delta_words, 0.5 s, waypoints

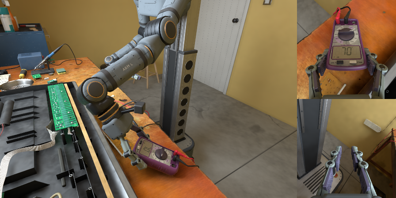R -65 408 1040, 82 26 -51, -41 -35 -84, 24. L -1 379 368, 62 77 -16, -23 -1 -97, 75. Camera 1178, 1 48 88, 100 -2 0

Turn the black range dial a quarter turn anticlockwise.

R right 0 L down 1 tipaway 0 open 20
